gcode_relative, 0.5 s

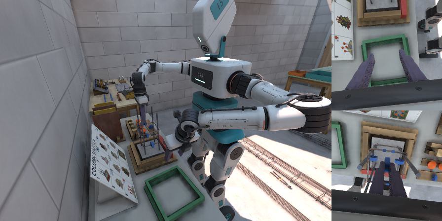R 482 -72 991, -1 0 -100, 3 -100 0, 11. L 423 242 960, 5 -42 -91, -99 -11 0, 60. Base. Camera 632 719 1439, -32 -84 -44, -93 37 -3

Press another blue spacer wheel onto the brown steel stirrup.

T1 G91 G1 X22.8 Y-1.4 Z-5.4 A0.0 B0.0 C0.0 S0.0
T2 G91 G1 X0.0 Y0.0 Z0.0 A0.0 B0.0 C0.0 S59.7
